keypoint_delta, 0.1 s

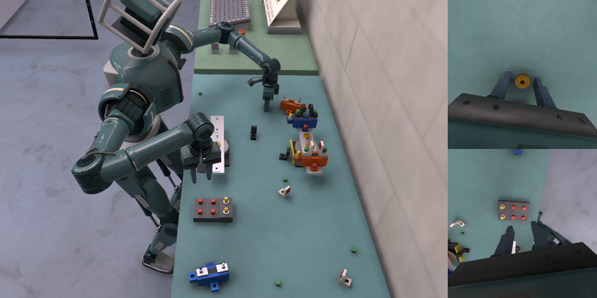R -55 887 769, -1 100 1, -95 -1 -31, 36. L 216 1097 1394, -1 100 0, 12 0 99, 48. Base. Camera 1110, 1 70 71, 100 -2 0

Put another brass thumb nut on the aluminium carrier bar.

L500500500495500461505500540 B500500500
